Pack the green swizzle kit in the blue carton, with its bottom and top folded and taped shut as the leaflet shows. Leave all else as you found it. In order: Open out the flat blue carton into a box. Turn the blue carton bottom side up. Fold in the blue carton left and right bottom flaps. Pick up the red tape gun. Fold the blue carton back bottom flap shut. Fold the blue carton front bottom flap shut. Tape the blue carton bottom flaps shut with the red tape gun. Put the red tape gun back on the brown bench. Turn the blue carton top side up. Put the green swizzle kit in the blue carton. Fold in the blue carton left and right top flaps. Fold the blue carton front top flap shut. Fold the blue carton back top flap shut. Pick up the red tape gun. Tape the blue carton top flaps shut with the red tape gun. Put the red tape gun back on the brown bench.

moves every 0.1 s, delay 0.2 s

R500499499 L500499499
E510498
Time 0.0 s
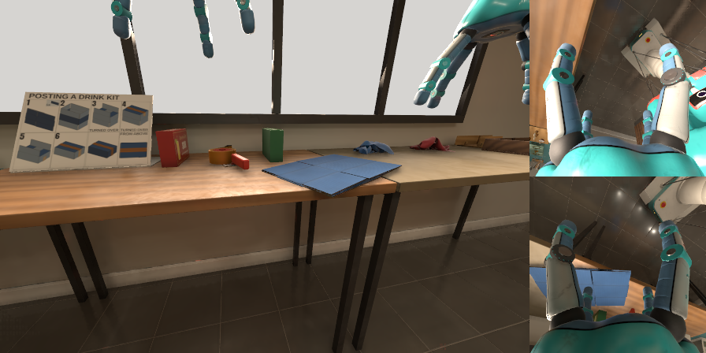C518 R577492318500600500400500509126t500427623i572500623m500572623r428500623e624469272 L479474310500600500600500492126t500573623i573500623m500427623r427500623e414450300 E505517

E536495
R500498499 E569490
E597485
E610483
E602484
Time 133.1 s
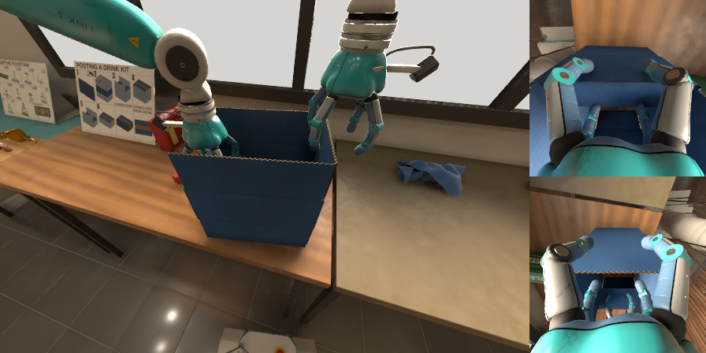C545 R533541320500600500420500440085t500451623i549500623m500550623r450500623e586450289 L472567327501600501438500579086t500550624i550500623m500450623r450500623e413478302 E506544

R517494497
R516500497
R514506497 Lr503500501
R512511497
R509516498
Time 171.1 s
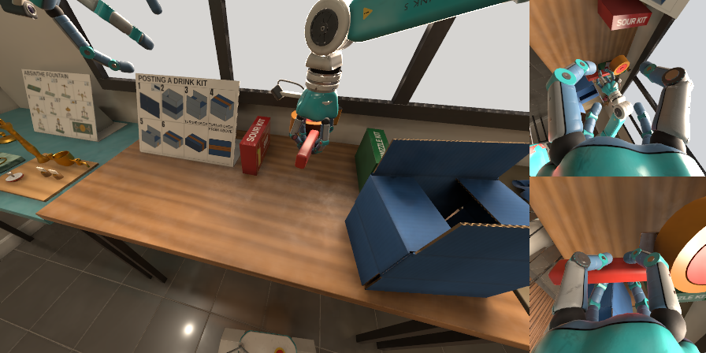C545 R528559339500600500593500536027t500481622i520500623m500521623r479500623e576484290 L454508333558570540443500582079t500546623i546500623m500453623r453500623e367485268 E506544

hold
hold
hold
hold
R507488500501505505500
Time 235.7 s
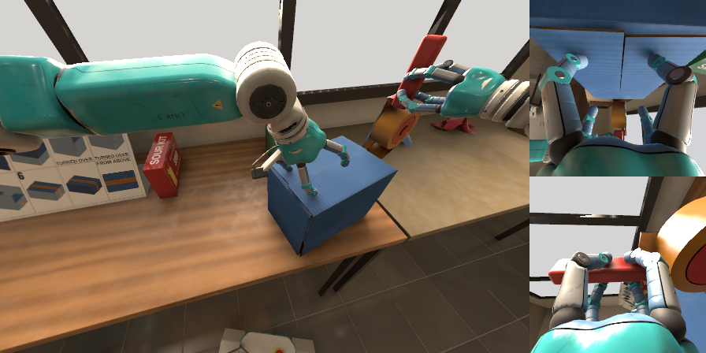C545 R579530352447507584445573459027t500480623i520500622m500521623r479500623e623522237 L528561322550582528415542532101t500558623i558500623m500443623r443500623e431515289 E506544

Rt499525485i462503470m497459460r540503468 Lt500503500
Rt499525485i462503470m497459460r540503468
R498496499t499525485i462503470m497459460r540503468 Li508500499
R498492498t499525485i462503470m497459460r540503468 Lt500502500
R498488498t499525485i462503470m497459460r540503468 Li507500499
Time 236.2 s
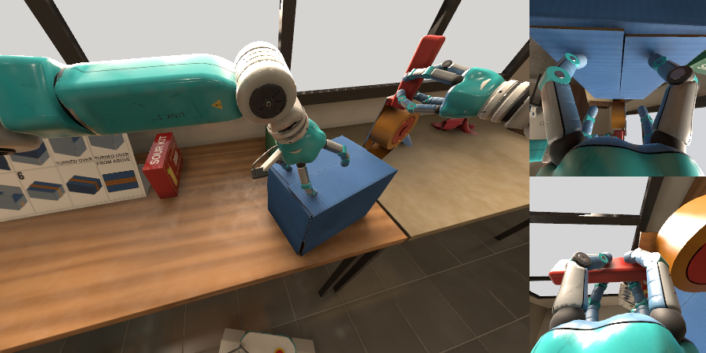C545 R579530352447507584445573459026t500480623i520500622m500521622r479500623e623522237 L528561322550582528415542532102t500558623i559500623m500443623r443500623e431515289 E506544

R498487499t499525485i462503470m497459460r540503468
R497486499t499525485i462503470m497459460r540503468
R498485499t499525485i462503470m497459460r540503468 Lt500501500i506500499
R499485499t499525485i462503470m497459460r540503468 Li506500500
R499485499t499526485i462503470m497459460r540503468 Lt500501501i505500500
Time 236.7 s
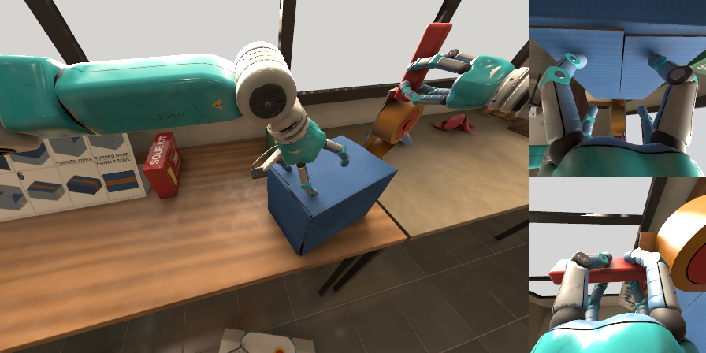C545 R579525352447507584445573459026t500480623i520500622m500520622r479500623e626518237 L528561322550582528415541532102t500558623i559500623m500443623r443500623e431515289 E506544

R499486499t499526485i462503470m497459460r540503468 Lt500500501
R499488499t499526485i462503470m497459460r540503468
R499489499t499526485i462503470m497459460r540503468 Li504500500
Rt499526485i462503470m497459460r540503468
Rt499526485i462503470m497459460r540503468
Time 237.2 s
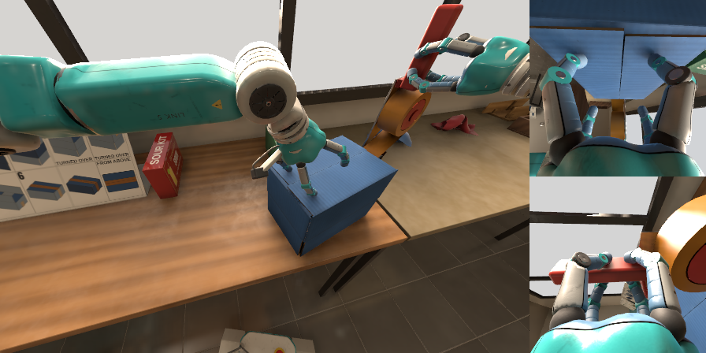C545 R579520352446507584445573459026t500480623i520500622m500520622r479500623e630512238 L528561322550582528415541532101t500558623i559500623m500443623r443500623e431515289 E506544

Rt499526485i462503470m497459460r540503468
Rt499526485i462503470m497459461r540503468 Lt500499500i503500499
R502498501499500503500t499526485i462503470m497459461r540503468
R509500505498500505500t499526485i462503470m497459461r540503468 L498504499500499499500i502500499
R515502508497500506500t499526485i462503470m497459461r540503468 Lt500499500i502500500
R516504509497500506500t499526485i462503470m497459461r540503468 L499504499500499500500t500499500
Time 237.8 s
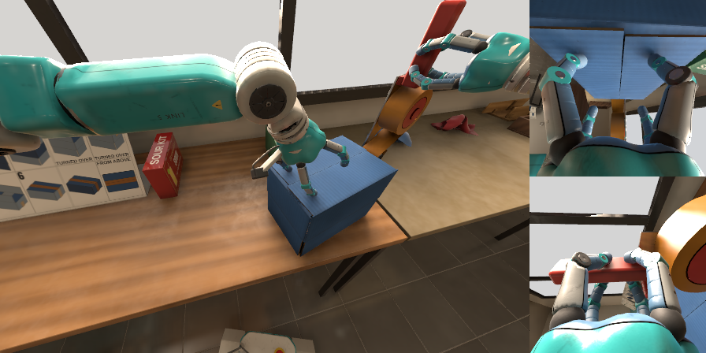C545 R579519352446506584444572459026t500480623i520500622m500520622r479500623e631512239 L528561322550582528415541532101t500558623i559500623m500443623r443500623e431515289 E506544

R515506508497501506500t499526485i462503470m497459461r540503468 Li502500500
R514507506497501507500t499526485i462503470m497459461r540503468 L499504499500499500500
R514508506497501507500t499526485i462503470m497459461r540503468 Li501500500
R514510506496501507500t499526485i462503470m497459461r540503468 L498504499500498500500
R513511506496501506500t499526484i462503470m497459461r540503468 Li501500501
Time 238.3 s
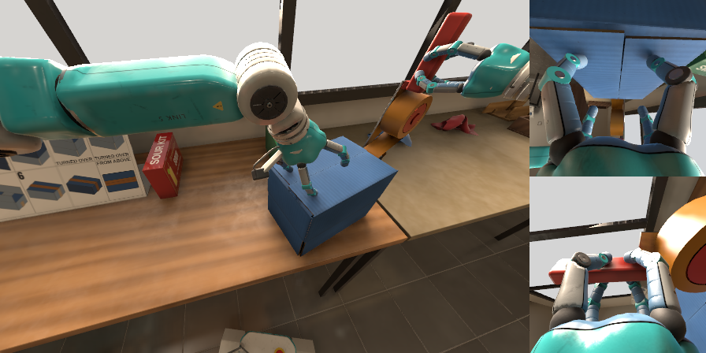C545 R588523357446505584435562455026t500480623i520500622m500521622r480500623e626517240 L528561322550582528414542530099t500556623i558500623m500443623r443500623e431515289 E506544

R512511506496501507500t499526484i462503470m497459461r540503468 L499504499i500500501
R511511506496501507500t499526484i462503470m497459461r540503468 L499504499501499500500t500502500
R513511506496501507500t499526484i462503470m497459461r540503468
R513512506496500507500t499526484i462503470m497459461r540503468 L499504500500498500500t500503500
R513512506496500507500t499526484i462503470m497459461r540503468 Li499500501
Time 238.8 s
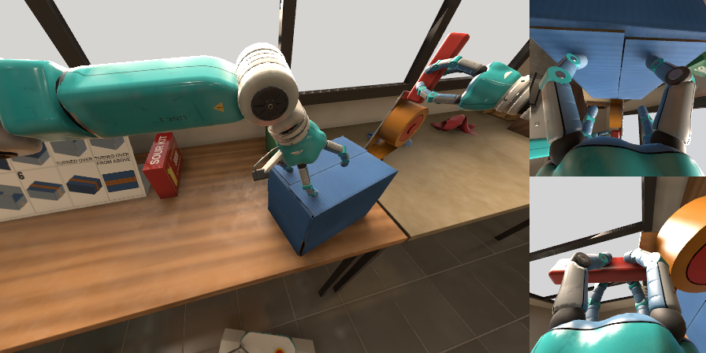C545 R595530360447505585428549452026t500480623i520500622m500520622r480500623e621520243 L528561322549582529414541529098t500555623i558500623m500443623r443500623e431516289 E506544

R512511507496501507500t499526484i462503470m497459461r540503468 Lt500504499
R512511507496501507500t499526484i462503470m497459461r540503468 L499503499501498499500i498500501
R509508505497501506500t499526484i462503470m497459461r540502468 Lt500505499
Rt499526484i462503470m497459461r540502468 L499503500t500505500
Rt499526484i462503470m497459461r540502468 Li498500500
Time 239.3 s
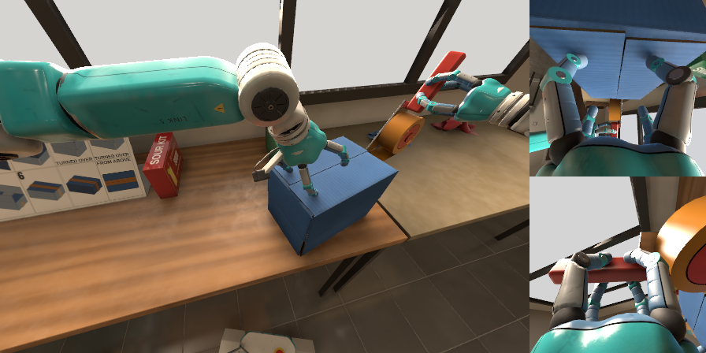C545 R601538364447504585422536449026t500480623i520500622m500520622r480500623e616521249 L528561322549582530413542527099t500555623i558500623m500443623r443500623e431516288 E506544

R500497499t499526484i462503470m497459461r540502468 Lt500505500
Rt499526484i462503470m497459461r540502468
Rt499526484i462502469m497459461r540502467 Lt500505500
Rt499526484i462502470m497459462r540502468
R501498501t499526484i462502470m497459462r540502468
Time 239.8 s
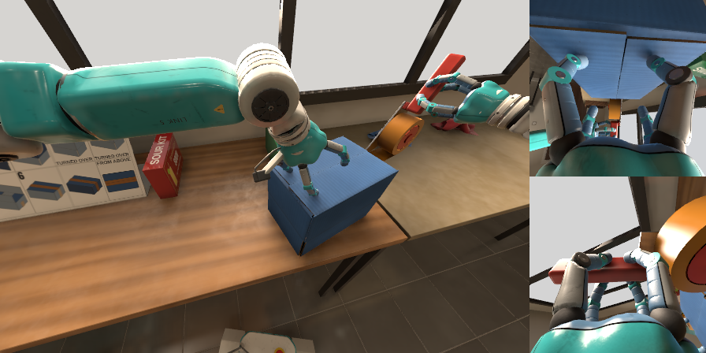C545 R602538364447504585421535449026t500480623i520500622m500520622r480500623e616521250 L528561322549582530413542527099t500556623i557500623m500443623r443500623e431516288 E506544

Rt499526484i462502470m497459462r540502468
R500497501500499501500t499527484i462502470m497459462r540502468 Lt500505499
Rt499527484i462502470m497459462r540502468
Rt499527484i462502470m497459462r540502468 Lt500506499
R499498499t499527484i462502470m497459462r540502468 Li499500501
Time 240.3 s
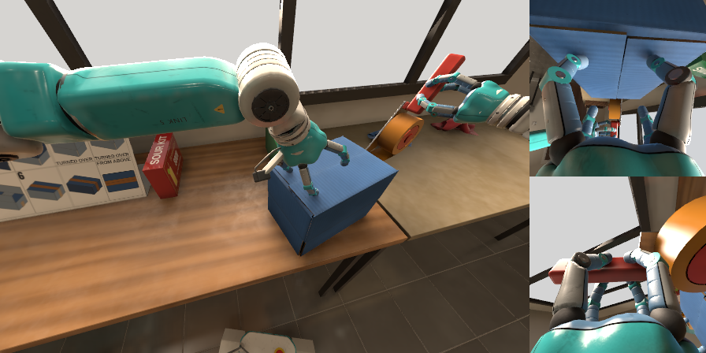C545 R602539365447504585421534449026t500480623i520500622m500520622r480500623e615520251 L528561322549582530413542527100t500556623i557500623m500443623r443500623e431516288 E506544

R497499497499502500500t499527484i462502470m497459462r540502468
R494499495499503500500t499527484i462502470m497459462r540502468
R493498494t499527484i462502470m497459462r540502468 Li499500501
R493497495t499527484i462502470m497459462r540502468
R493497496t499527484i462502469m497459462r540502468
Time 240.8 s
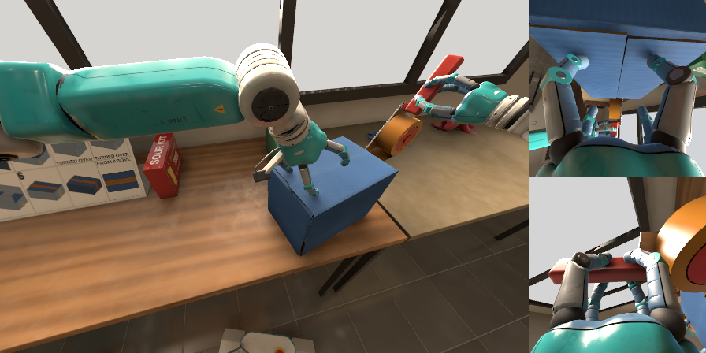C545 R601539364449504586420534450026t500480623i520500622m500520622r480500623e616521249 L528561322549582530413542527100t500557623i557500623m500443623r443500623e431516288 E506544

R493498496t499527484i462502469m497459462r540502468 Lt500505500
R493498496t499527484i462502469m497459462r540502468
R492498496t499527484i462502469m497459462r540502468
Rt499526484i461502469m497459462r540502467
Rt499526483i461502468m497459462r540502467
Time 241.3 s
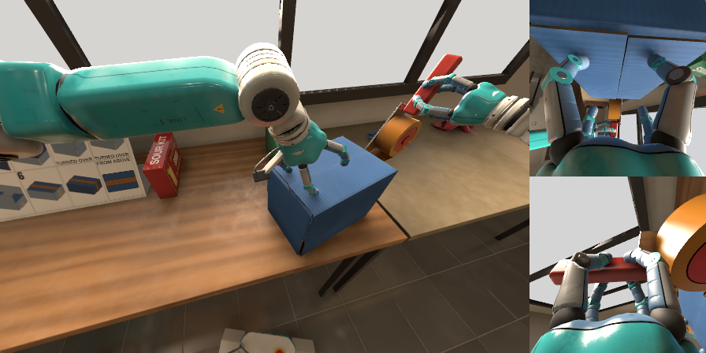C545 R598539362449504586421536452026t500481623i521500623m500520622r479500623e616523246 L528561322549582530413542527101t500557623i556500623m500443623r443500623e431516288 E506544

Rt499526484i461502469m497459462r540502468 Li501500500
Rt499526484i461502469m497459462r540502468
R497497499t499526484i461502469m497459462r540502468
R496494499t499526484i461502469m497459462r540502468 Lt500504499
R496490498t499526484i461502469m497459462r540502468
R496488499t499526484i461502469m497459462r540502468
R497487499t499526484i461502469m497459462r540502468 Lt500503500i502500501
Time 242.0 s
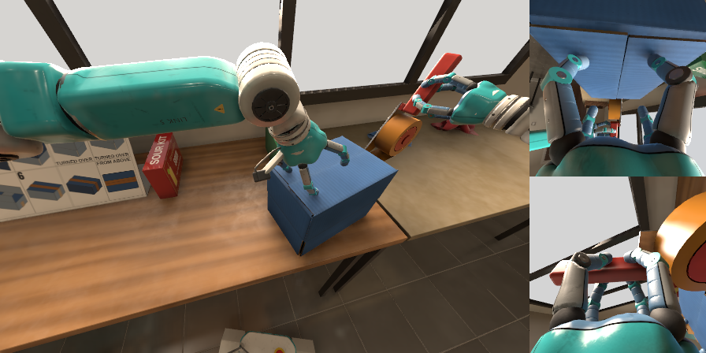C545 R597538362450504586421537452025t500481623i521500622m500520622r479500623e617523245 L528561322549582530413542527101t500558623i556500623m500443623r443500623e431516288 E506544

R497486499t499526483i461502468m497459462r540502467
R497487499t499526483i461502468m497459462r540502467
R497487499t499526483i461502468m497459462r540502467
R497487499t499526483i461502468m497459462r540502467 Li503500500
R497486499t499526483i461502468m497459462r540502467
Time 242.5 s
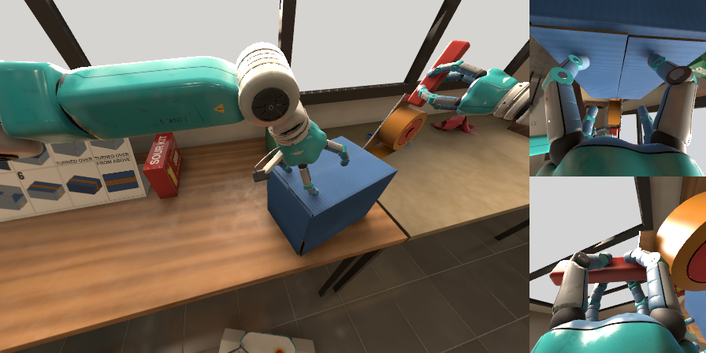C545 R597532362449504586421537452025t500481623i521500622m500520622r479500623e620521244 L528561322549582530413542527101t500558623i556500624m500443623r443500623e431516288 E506544

R496487499t499526483i461502468m497459462r540502467 Lt500502500
R497490499t499526484i461502468m497459463r540502467 Li503500499
R497495499t499526484i461502468m497459463r540502467
Rt499526484i461502468m497459463r540502467
Rt499526484i461502468m497459463r540502467 Li504500499
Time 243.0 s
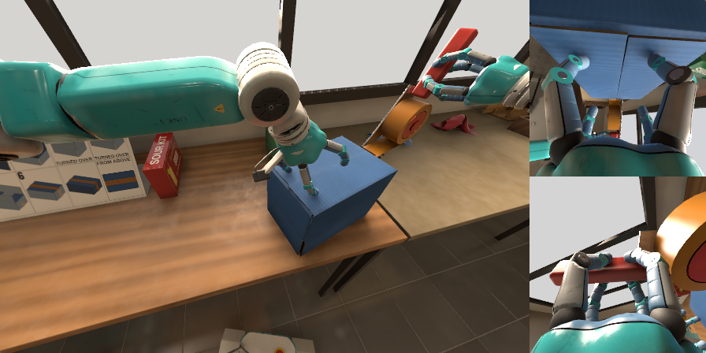C545 R597528362449505586421537452025t500481623i521500622m500520622r479500623e623518244 L527561322549582530413542527101t500558623i556500623m500443623r443500623e431516288 E506544

R497496499t499527484i461502468m497460463r540502467 Li504500500
R496491498t499527484i461502468m497460463r540502467
R495486497499500502500t499527483i461502468m497460463r540502467 Lt500501500
R492484496500499500500t499527483i461502468m497460463r540502467
R489484495501499498500t499527483i461502468m497460463r540502467
R485484493502499496500t499527483i461502468m497460463r540502467
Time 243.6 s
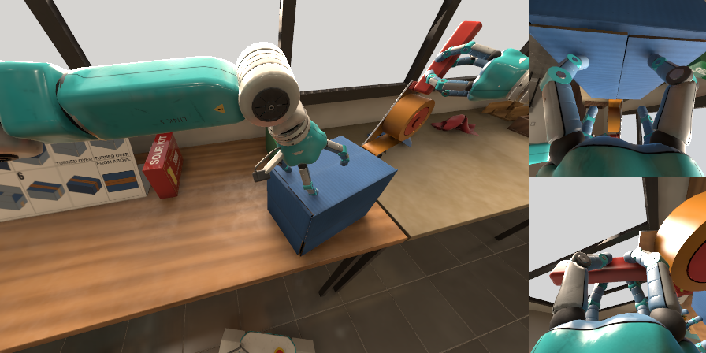C545 R596524361450505586421539452025t500481623i521500622m500520622r479500623e624517243 L527561322548582530413542527101t500557623i556500623m500443623r443500623e431516288 E506544

R483486491503499495500t499527483i461502468m497460464r540502467 Li504500500
R483487491503499494500t499527483i461502468m497460464r540502467
R483488491503499494500t499527483i461502467m497460464r540502467 Li505500500
R483490492504498494500t499527483i461502467m497460464r540502467
R483493492504498493500t499527483i461502468m497460465r540502467
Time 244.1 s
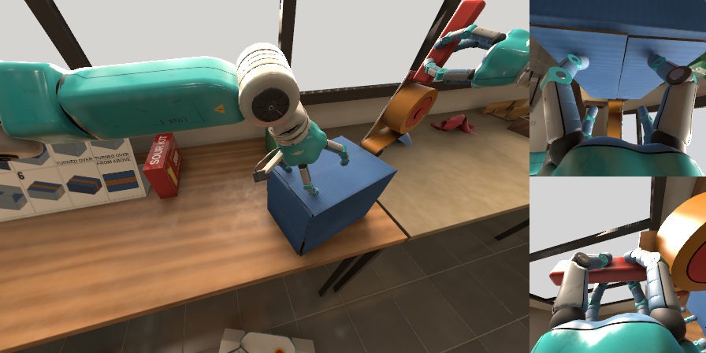C545 R589518358449505586427551454025t500481623i521500622m500520622r480500623e629513241 L528561322549582530413542527101t500557623i556500623m500443623r443500623e431516288 E506544

R483495490504499493500t499527483i461502468m497460465r540502467 Lt500501501
R480495488504499492500t499527483i461501468m497460465r540501467
R475496486504499492500t499527483i461501468m497460465r540501467
R471497484504499491500t499527483i461501468m497460465r540501467 Lt500501500
R467498482504499492500t499527483i461501467m497460465r540501467 L499504500t500501500
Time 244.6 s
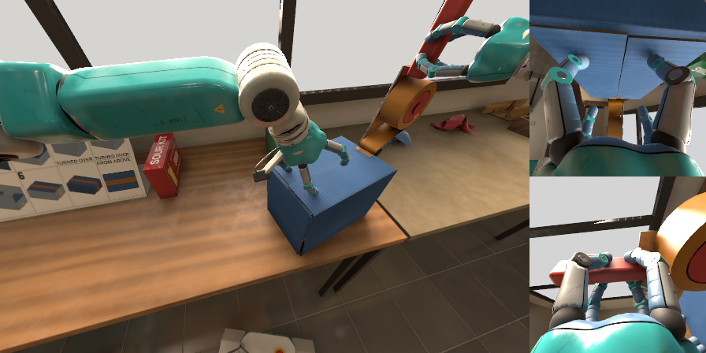C545 R580514353449505586437566458025t500481623i521500622m500520622r479500623e633508240 L527561322548582531413542527100t500557624i556500623m500443623r443500623e431516288 E506544

R469498482504499491500t499527483i461501468m497460465r540501467
R471498483504499491500t499527483i461501468m497460465r540501467
R475499485504499492500t499527483i461501468m497460465r540501467
R485499490503499495500t499527483i461501468m497460465r540501467
R495499497t499527483i461501468m497460465r540501467 Lt500501499i502500499
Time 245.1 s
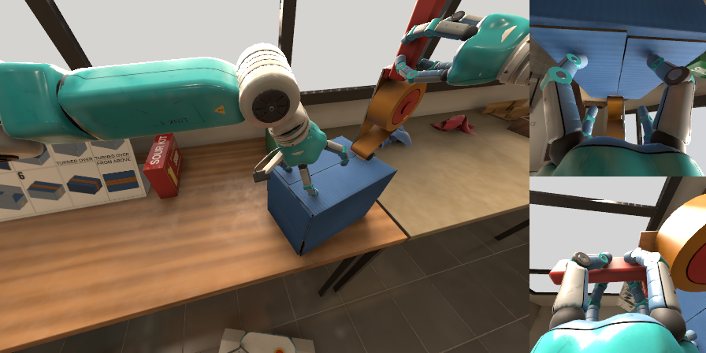C545 R564513343448506585450578464026t500481623i520500622m500520622r480500623e638493245 L528561322548582531413541527100t500557624i558500623m500443623r443500623e431516288 E506544

R500499500t499527482i461501467m497460465r540501467
Rt499527482i461501467m497460465r540501467
R499499499t499527482i461501467m497460465r540501466 Lt500501500
R495500496t499527483i461501468m497460466r540501467 Li501500500
R489500493501501500500t499527483i461501468m497460466r540501467
R485500492t499527483i461501468m497460466r540501467
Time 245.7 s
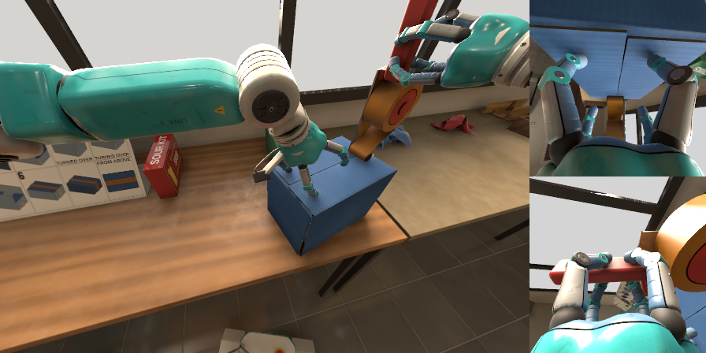C545 R561513342448506585452581465026t500481623i520500622m500520622r480500623e638491246 L528561322549582531413541527100t500557623i558500623m500443623r443500623e431516288 E506544

R483500492500500500500t499528482i461501467m497460465r540501466 Lt500501501i500500501
R483500492500500499500t499528482i461501467m497460465r540501466
R483501491500500499500t499528483i461501467m497460466r540501467
R483500491500500499500t499528483i461501467m497460466r540501467
R483500491t499528483i461501467m497460466r540501467
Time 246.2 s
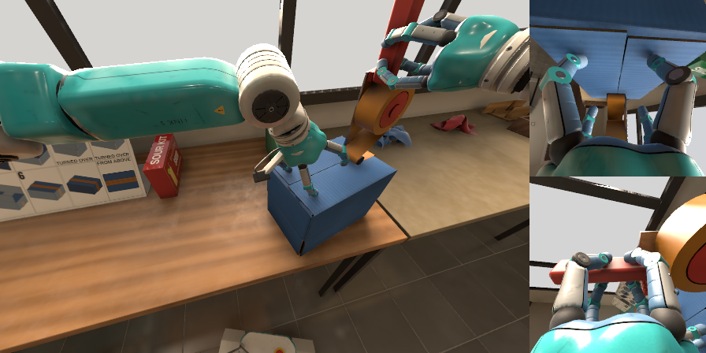C545 R553513337449505586453582467026t500481623i520500622m500520622r480500623e636491249 L528561322549582531413541527100t500557623i558500623m500443623r443500623e431516288 E506544

R483501492500499500500t499528482i461501467m497460466r540501467e494502509 Li499500500
R485501492501499499500t499528482i461501467m497460466r540501467
R490501495t499528482i461501467m497460466r540501466
Rt499528482i461501467m497460466r540501466 Lt500502500i499500500
R499501500499500501500t499528482i461501467m497460466r540501466
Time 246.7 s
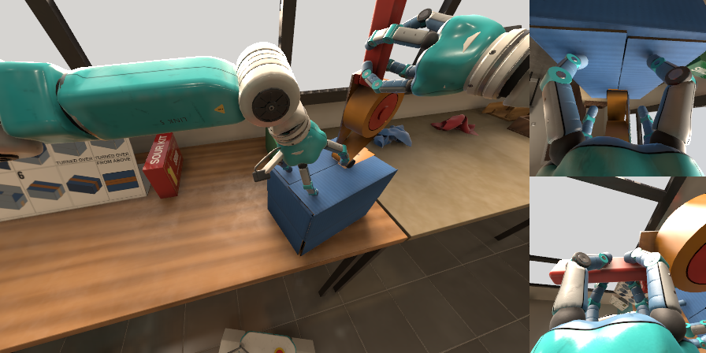C545 R545513333449505586455584468026t500481623i520500622m500520622r480500623e634491254 L527561322548582531413541527100t500556623i558500623m500443623r443500623e431516288 E506544

Rt499528482i460501467m497460466r540501466
Rt499528482i460501467m497460466r540501466 L499502500
Rt499528482i460501467m497460466r540501466 L496496499500502499500i499500500
Rt499528482i460501467m497460466r540501466 L493489499501505499500
Rt499528482i460501467m497460466r540501466 L493487501503509499500
Rt499528482i460501467m497460467 L494490502505510500500t500499500
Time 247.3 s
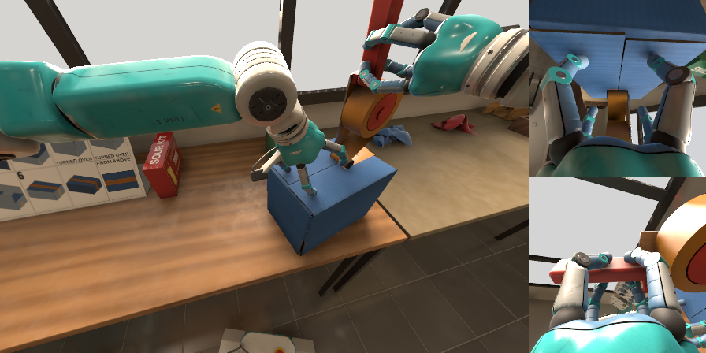C545 R545513333449505586455584468026t500481623i520500622m500520622r480500623e633491254 L526560321549582530414541529101t500558623i557500623m500443623r443500623e430516288 E506544

Rt499528482i460501467m497460467 L496495501503507500500
Rt499528482i460501467m497460467
Rt499528482i460501467m497460467
Rt499528482i460501467m497460467
Rt499528482m497460467 L500498500501501500500t500496500i496500500m500504500r505500500
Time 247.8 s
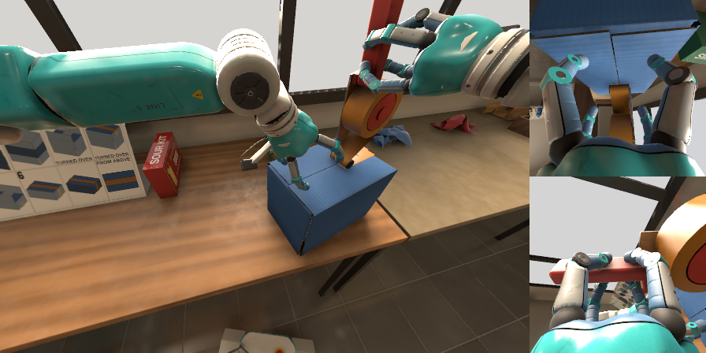C545 R545513333449505586455584468026t500481623i520500622m500520622r480500623e633491254 L524557322553580528418540540101t500557623i557500623m500443623r443500623e426514290 E506544

Rt499528482m497460467 L498498501503507500500t500488500i488500500m500512500r513500500e494493503
Rt499528482m497460467r540501466 L495498503505513500500i488500500m500512500r513500500
Rt499528482m497460467 L493498505506515500500t500492500i488500500m500512500r513500500
Rt499528482m497460467 L494499504507516500500t500496500i488500500m500512500r512500500
Rt499528482m497461467 L495499504507517500500t500496500i488500500m500512500r512500500
Rt499528482m497461467 L495500505507517500500t500495500i488500500m500512500r512500500
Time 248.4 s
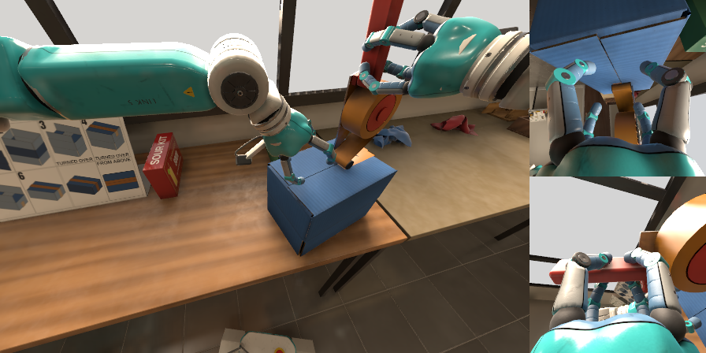C545 R545514333449505586455584468026t500481623i520500622m500520622r480500623e633491254 L523557323557579525425537555078t500546623i545500623m500455623r456500623e423511292 E506544

Ri460500466m497461467 L495500505507517500500t500489500i488500500m500512500r512500500
Rm497461467 L494500504507517500500t500488500i488500500m500512500r512500500e494486507
Rm497461467 L494499504506517500500t500487500i488500500m500512500r512500500
Rm497461467 L495499505506516500500t500487500i488500500m500513500r512500500
Rt499528482m497461468 L495499505507516500500t500487500i487500500m500513500r512500500
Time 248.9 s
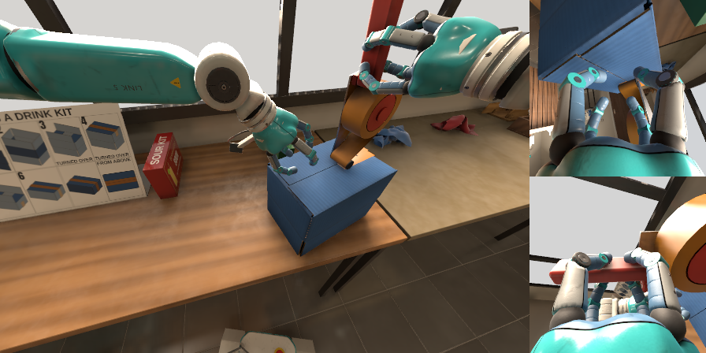C545 R545514333449505586455584468026t500481623i520500622m500520622r480500623e633491254 L520558325563576516447528580049t500535624i528500623m500472623r473500623e419505295 E506544

Rt499528482m497461468 L495500504507517500500t500487500i488500500m500512500r511500500
Rt499528482m497461468 L495499504507517500500t500487499i494500499m500507499r506500499
Rt499528482m497461468 L494499505507517500500t500495498i493500497m500507497r506500497
Rt499528482m497461468 L494499505507517500500t500487493i480500488m500520488r520500488
Rt499528481m497461468 L495500504507517500500t500498499i497500499m500504498r503500499
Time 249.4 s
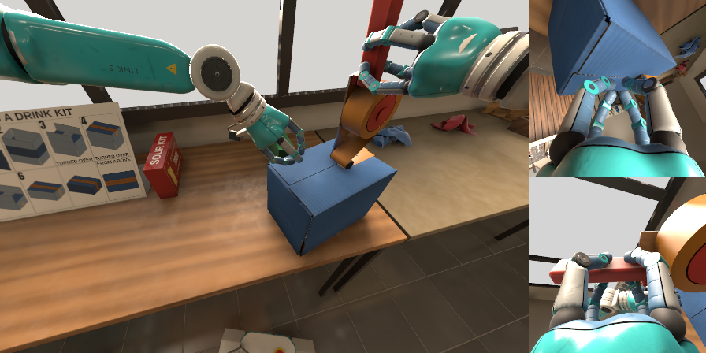C545 R545514333449505586455584468026t500481623i520500622m500520622r480500623e633491254 L517558328566575505474517595013t500515624i512500624m500488624r489500623e418501296 E506544

Rt499528481m497461468 L495500503507517500500t500491496i488500493m500514492r512500493
Rt499528481m497461468 L495499504507517500500t500484490i478500483m500524482r522500483
Rt499528482m497461468 L495500504508517500500t500481488i474500479m500528478r526500479
Rt499528482m497461468 L495500504507517500500t500485490i477500482m500525481r523500482
Rt499528482m497461469 L495502504506516501500t500503503i504500503m500497502r496500503
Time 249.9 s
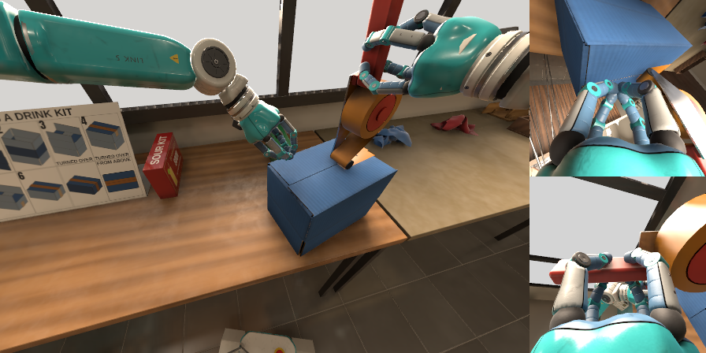C545 R545514333449505586455584468026t500481623i520500622m500520622r480500623e633491254 L515559330566575495501506600001t500508621i506500621m500493621r494500621e419502296 E506544

Rt499528482m497461469 L496504504506514500500t500499500i497500499m500505498r503500499
Rt499528482m497461469 L496508503505511500500t500492495i487500492m500515491r513500492
Rm497461469 L497512502504508500500t500500501i502500501m500499500r497500501
Rm497461469 L499510501502505500500m500498501
Rm497461469 L500507500t500501501i503500502r497500502
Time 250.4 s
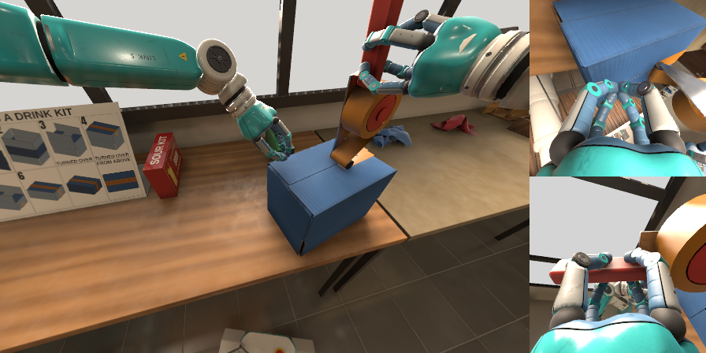C545 R545514333449505586455583468026t500481623i520500622m500520622r480500623e633491254 L512562332563576485531494595002t500508622i506500621m500493622r494500621e423503296 E506544

Rm497461469 L500505500
Rm497461469 L499504500
Rm497461469
Rm497461469 L500500499
Rm497461469 Li502500500
